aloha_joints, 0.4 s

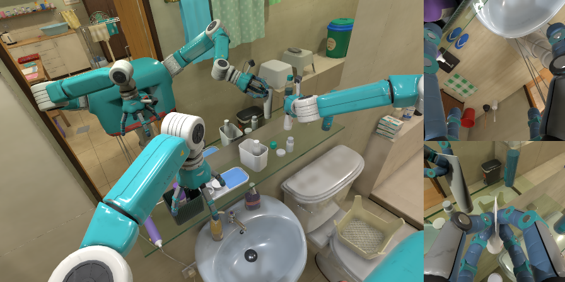R joints 119 67 -118 98 52 -69 -123, 627 -414 196, 73 -53 -44, -66 -39 -64, 6, tips 0 -6 122, 10 0 123, 0 13 123, -9 0 123. L joints 113 39 -79 75 -64 99 -29, 476 90 192, 0 0 -100, 0 -100 0, 126, tips 0 73 123, 73 0 123, 0 -73 123, -73 0 123. Torso joints 604. Camera 103 229 679, 69 -37 -62, -55 -83 -12
[1.968, 0.682, -1.382, 1.305, -1.122, 1.721, -0.509, 1.00, 0.000, 0.073, 0.123, 0.073, 0.000, 0.123, 0.000, -0.073, 0.123, -0.073, 0.000, 0.123, 2.079, 1.167, -2.064, 1.702, 0.911, -1.205, -2.152, 0.04, 0.000, -0.006, 0.122, 0.010, 0.000, 0.123, 0.000, 0.013, 0.123, -0.009, 0.000, 0.123, 0.604]

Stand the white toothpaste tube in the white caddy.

[1.966, 0.684, -1.382, 1.311, -1.123, 1.718, -0.505, 1.00, 0.000, 0.073, 0.123, 0.073, 0.000, 0.123, 0.000, -0.073, 0.123, -0.073, 0.000, 0.123, 2.129, 1.134, -2.016, 1.721, 0.933, -1.026, -2.283, 0.00, 0.000, 0.008, 0.112, -0.012, 0.002, 0.108, 0.000, -0.012, 0.106, 0.013, 0.002, 0.109, 0.606]
